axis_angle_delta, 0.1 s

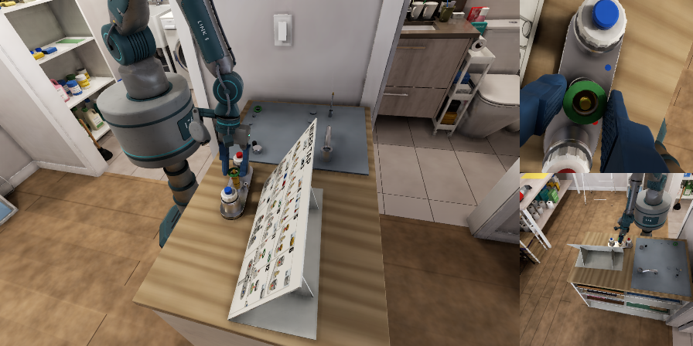R 422 -260 91, -9 -26 -96, -99 -5 11, 39. Base. Camera 694 -761 615, -23 68 -70, 97 24 -8

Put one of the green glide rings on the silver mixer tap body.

position: 0.0 0.0 -0.1; rotation: -0.41 -0.53 -0.74 0.2; gripper: 3.4
